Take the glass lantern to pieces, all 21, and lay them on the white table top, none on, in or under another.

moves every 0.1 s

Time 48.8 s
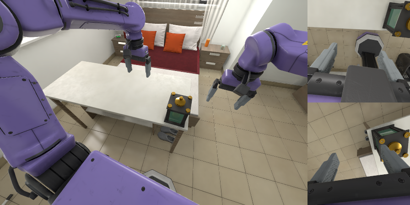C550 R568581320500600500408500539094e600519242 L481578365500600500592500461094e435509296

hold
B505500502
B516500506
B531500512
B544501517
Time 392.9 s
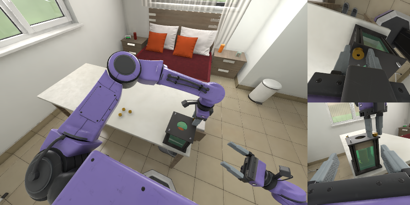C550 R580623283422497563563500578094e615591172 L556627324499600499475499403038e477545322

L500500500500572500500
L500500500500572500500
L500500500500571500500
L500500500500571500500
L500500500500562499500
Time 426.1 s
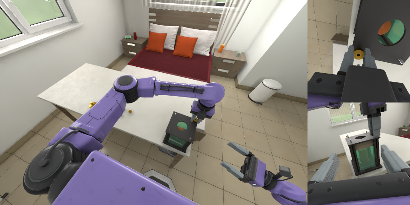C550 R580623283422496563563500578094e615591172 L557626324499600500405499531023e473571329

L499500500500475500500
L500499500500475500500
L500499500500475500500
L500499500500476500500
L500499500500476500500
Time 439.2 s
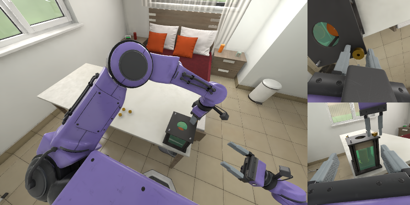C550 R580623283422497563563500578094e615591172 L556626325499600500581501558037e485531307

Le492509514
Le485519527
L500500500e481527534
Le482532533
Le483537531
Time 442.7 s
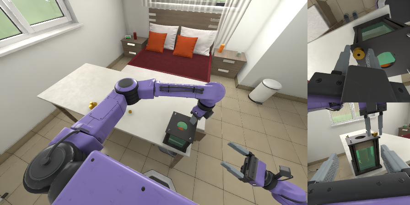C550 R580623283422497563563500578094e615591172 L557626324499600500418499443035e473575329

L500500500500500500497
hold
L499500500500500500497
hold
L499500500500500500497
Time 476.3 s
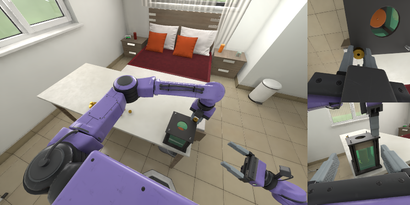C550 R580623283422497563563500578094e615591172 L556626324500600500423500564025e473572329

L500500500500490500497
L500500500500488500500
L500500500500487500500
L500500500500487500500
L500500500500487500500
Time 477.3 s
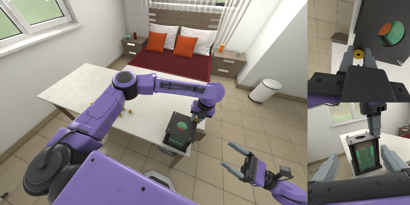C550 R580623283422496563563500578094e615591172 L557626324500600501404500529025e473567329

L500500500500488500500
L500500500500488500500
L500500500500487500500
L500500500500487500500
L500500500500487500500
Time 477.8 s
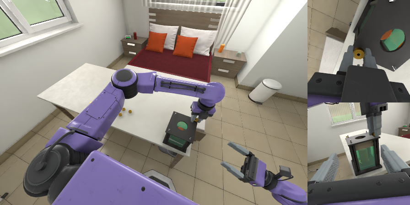C550 R580623283422496563563500578094e615591172 L557626324500600501400500510025e473564329

L500500500500487500500
L500500500500487500500
L500500500500487500500
L500500500500487500500
L500500500500487500500
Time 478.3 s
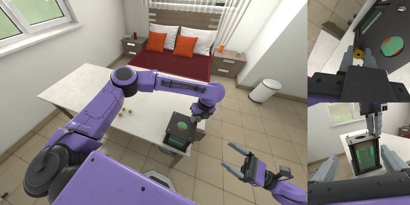C550 R580623283422497563563500578094e615591172 L557626324500600500401500489025e473561328

L500500500500488500500
L500500500500488500500
L500500500500489500500
hold
hold
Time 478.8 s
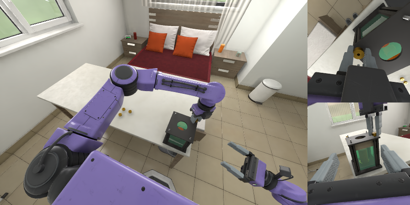C550 R580623283422496563563500578094e615591172 L557626324499600500404500474025e474559328

hold
L500500500500498500500
L500500500501484500500
L500500500501465500500
L500500500501451500500
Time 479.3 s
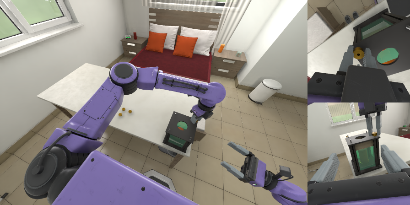C550 R580623283422497563563500578094e615591172 L557626324499600501414500449025e474557327

L500500500500445500500
L500500500500444500500
L500500500500445500500
L500500500500459500500
hold
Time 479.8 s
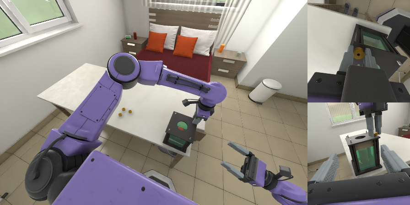C550 R580623283422496563563500578094e615591172 L557626325499600501471500404025e477547322

L500500500500493500500
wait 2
L500499500
L500498500500500500497
L500498500500500500497
L500498500500500500497
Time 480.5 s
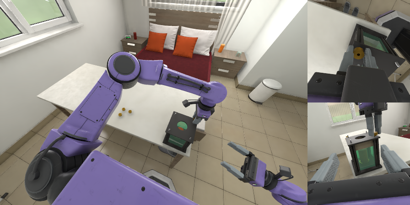C550 R580623283422497563563500578094e615591172 L557625324499600500477500403025e477546322

L500499500500500500497
L500499500500500500497
L500500500500500500497
L500500500500500500497
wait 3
L500499500
hold
hold
L500499500
L499498500
hold
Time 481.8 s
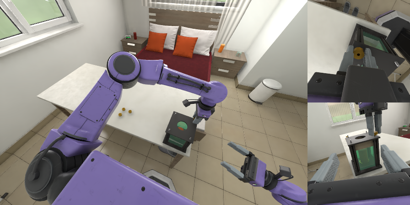C550 R580623283422497563563500578094e615591172 L557625325499600501477500403025e477546322

hold
L500499500500500500497
L500499501500500500497
L500499501500500500497
L500500500500500500497
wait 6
L499499500500500500497
L499499500500500500495
L500498500
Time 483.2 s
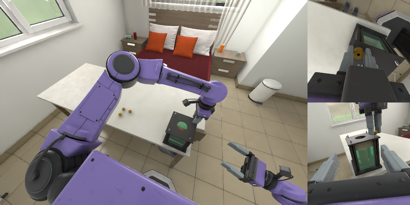C550 R580623283422496563563500578094e615591172 L557624325499600501477500403025e477545322

L500497500
L500496500
L500495500
L500495500
L500495500
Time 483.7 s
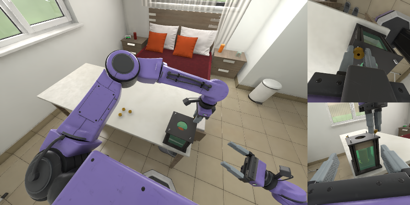C550 R580623283422496563563500578094e615591172 L557622325499600500477500403025e477545321

hold
hold
hold
L500493500
L498487500500499500500
L490485503500493500500
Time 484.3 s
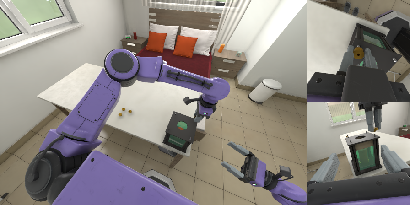C550 R580623283422497563563500578094e615591172 L557621325499600501477500403025e476543321

L480489507500487500500
L474495510500483500500e476489505
L472499510500481500500
L472501510499480500500
L474500510500480500500
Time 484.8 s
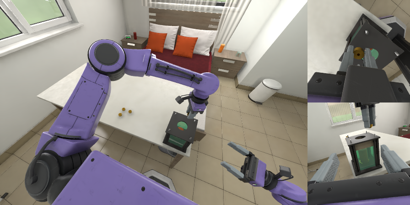C550 R580623283422497563563500578094e615591172 L548617328499600501499501400025e467538322

L474500510500481500500
L473500510500481500500
L472501510500480500500e477493501
L473500510500480500500
L473500510500480500500
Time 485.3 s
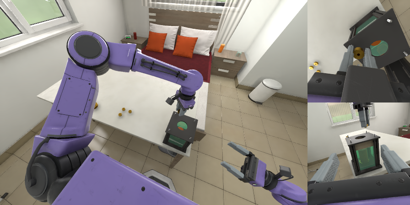C550 R580623283422496563563500578094e615591172 L534618333500600500533500406025e456533322

L473500509500480500500
L474500509500480501500
L475500509499480501500
L475499510499481500500e480495498
L475499510500480500500e479495497
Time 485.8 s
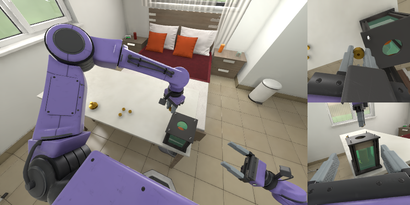C550 R580623283422496563563500578094e615591172 L522618337499600500561500420025e447529321

L474500510500480500500
L473501510500480500500
L472500510500481500500
L472499510500480500500
L470500511500480500500
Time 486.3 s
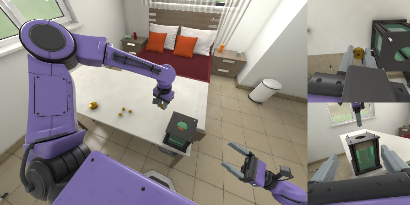C550 R580623283422496563563500578094e615591172 L511618341500600500580500440025e438527318

L468503511500481500500e478498495
L461510511500484501500e471502496
L452518510500488501500e466507496
L447525510e462512496
L446529511500497500500e461516497
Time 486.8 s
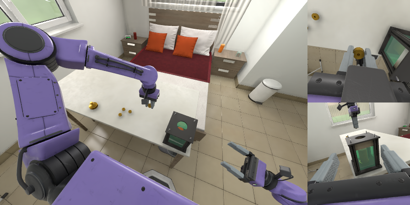C550 R580623283422496563563500578094e615591172 L491623347500600500593500463025e424528316

L447530511e462519497
L448530511e463520495
L448530509e464522493
L448532508e465522491
L448533508e467524490
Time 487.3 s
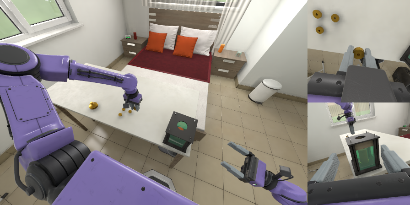C550 R580623283422497563563500578094e615591172 L470636351501600499593499464025e407538313

L449534508e469526490
L455538509e476526494
L463543509e485525500
L475548507e498523509
L486549505e507520515
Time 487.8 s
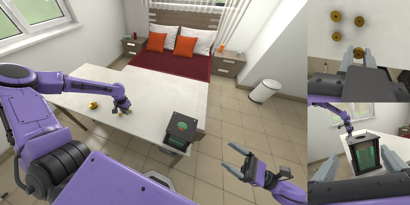C550 R580623283422497563563500578094e615591172 L449655355500600499593499464025e398550312

L495541502e510515515
L499529500e508512511
L500515500e505506506
hold
hold
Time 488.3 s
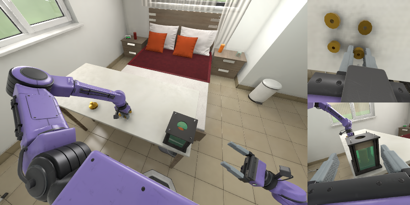C550 R580623283422497563563500578094e615591172 L448668355500600500593500464025e401555317

hold
hold
L501500499
hold
L501502498
L501503499
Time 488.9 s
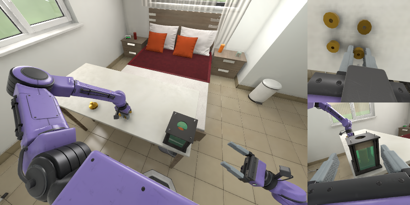C550 R580623283422497563563500578094e615591172 L448668355500600500593500464025e401555317

L501503499
L501503499
L501503499
L501503499
L501503500
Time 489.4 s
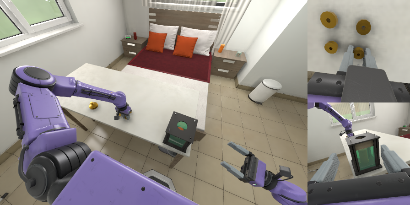C550 R580623283422496563563500578094e615591172 L448669354500600500593500464025e402555318

L500500500
hold
hold
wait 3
L500500500500500500515
hold
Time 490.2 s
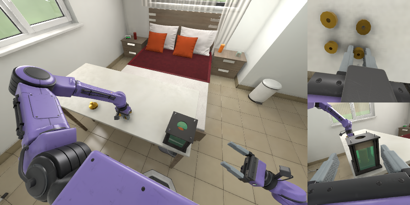C550 R580623283422497563563500578094e615591172 L448669354500600500593500464025e402555318

hold
hold
hold
hold
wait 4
L500493500
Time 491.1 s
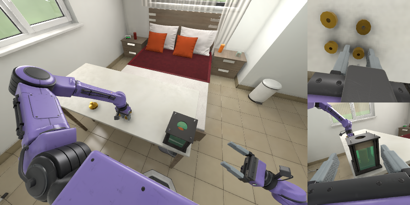C550 R580623283422497563563500578094e615591172 L448669354500600500593500464040e402555318

L500484499
L501469498
L504457497500500500504e488484483
L515451495500501500500e493480485
L526451491500501500504e504477492
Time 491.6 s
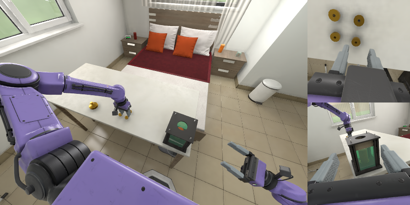C550 R580623283422496563563500578094e616591172 L452653353501600500593500463048e398549312

L537454488500502501500e513473498
L543456486500502501505
L546457485
L546458484499502500504
L546459483e526474501
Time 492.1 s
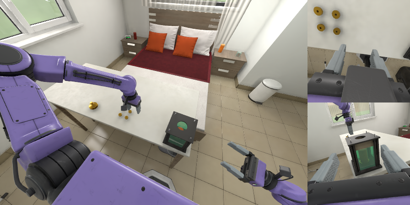C550 R580623283422496563563500578094e615591172 L470633347499600501592501461057e407536312

L545460482499502499504e525477500
L546461482e527477499
L548463482500502500500e532477499
L551471480e538479501
L554481478e543483503
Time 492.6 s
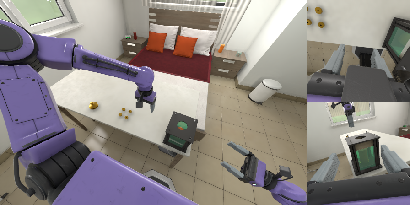C550 R580623283422497563563500578094e615591172 L492618339499600501591501459061e421525312

L556490476e547487504
L557497475e550490504
L557500474e551493503
L556503474e551497502
L552509475
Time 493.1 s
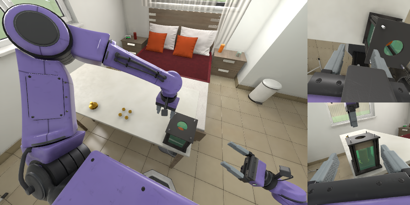C550 R580623283422497563563500578094e615591172 L517616327499600501591501458061e443520313

L546515478
L531519484
L516519491
L505513497
L501506500
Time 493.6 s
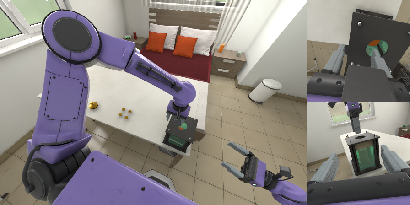C550 R580623283422497563563500578094e615591172 L527623322499600500591501459061e458522313

L500502500
hold
hold
L500502501
L500504502
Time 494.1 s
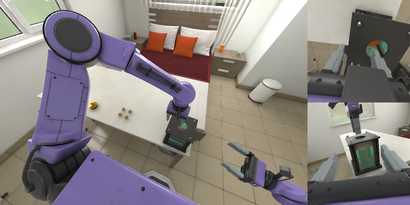C550 R580623283422496563563500578094e615591172 L527624322500600500591501459061e458522314

L499508501
L499511501500500499497
L500513500e502507506
L501513500
L501510500
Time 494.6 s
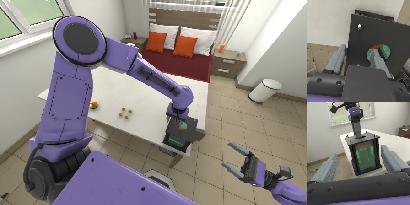C550 R580623283422497563563500578094e615591172 L528629322500600500591500458058e459525315

L500508501
hold
hold
hold
L500500500500500500460
L500500500500500500460
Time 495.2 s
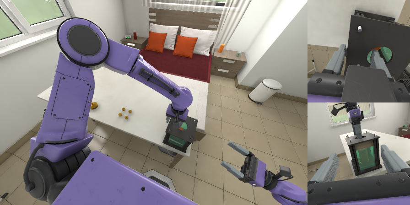C550 R580623283422497563563500578094e615591172 L528631323500600500591500458052e460526316

L500500500500500500460
L502500499499500500490
L502500499499500500490
L502500499499500500490
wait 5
L502499499
L502498500
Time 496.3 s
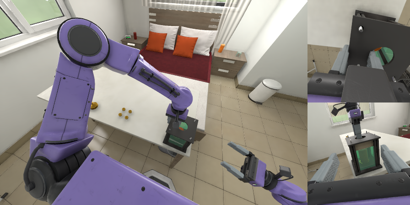C550 R580623283422497563563500578094e616591172 L527631323500600500591500458043e461526316

L502497500
L502495500
L502494500500500499500
L501494500
L501494501
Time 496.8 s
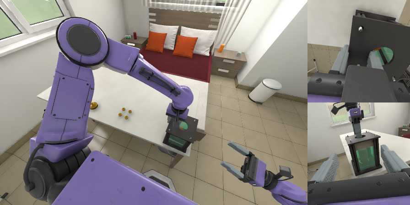C550 R580623283422497563563500578094e615591172 L527630323499600500591501458043e460525315

L501494501
L501493501
L501493501
L502493500
L502494500
